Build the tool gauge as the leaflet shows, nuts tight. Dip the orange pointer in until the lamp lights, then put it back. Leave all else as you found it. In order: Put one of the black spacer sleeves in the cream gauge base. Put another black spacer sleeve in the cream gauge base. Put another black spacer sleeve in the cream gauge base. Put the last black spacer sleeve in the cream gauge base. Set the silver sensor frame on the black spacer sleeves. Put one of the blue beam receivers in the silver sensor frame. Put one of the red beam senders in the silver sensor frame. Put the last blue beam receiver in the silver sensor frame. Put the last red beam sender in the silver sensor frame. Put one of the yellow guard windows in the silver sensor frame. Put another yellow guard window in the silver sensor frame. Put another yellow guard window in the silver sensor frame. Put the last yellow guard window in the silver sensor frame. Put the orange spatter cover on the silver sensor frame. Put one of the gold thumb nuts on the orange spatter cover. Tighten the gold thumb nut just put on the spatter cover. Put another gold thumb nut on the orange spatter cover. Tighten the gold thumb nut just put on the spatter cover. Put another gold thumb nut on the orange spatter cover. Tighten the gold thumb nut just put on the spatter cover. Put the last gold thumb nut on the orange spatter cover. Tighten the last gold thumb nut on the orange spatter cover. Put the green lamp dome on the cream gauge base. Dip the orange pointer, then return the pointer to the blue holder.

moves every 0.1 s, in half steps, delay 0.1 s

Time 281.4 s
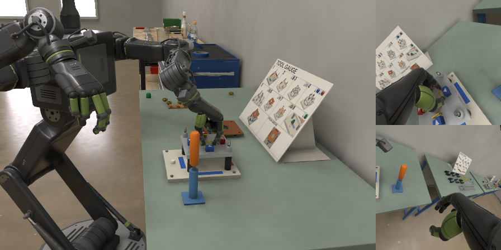C522 R446563417500600500581500441041t515519624i524575625m506575626r490540566l479539560e359547415 L515601474499600500401499490009t515471625i515436625m507456570r490459561l479460555e488547550

L498506502
L498496502
hold
hold
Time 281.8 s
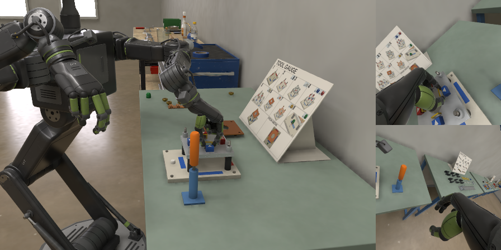C522 R446563416500600500581500441041t515519624i524575625m506575626r490540566l479539560e359547415 L515601474499600501400499490008t514469625i515437625m507456570r490459561l479460555e488548550

hold
hold
hold
L499498504
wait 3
L498494502
Lt502495499
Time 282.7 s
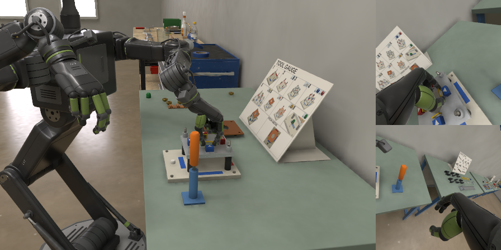C522 R446563417500600500581500441041t515519624i524575625m506575626r490540566l479539560e359547415 L515601474499600501400499490009t514470625i515436625m507456570r490459561l479460555e488548550

L498494502
hold
hold
hold
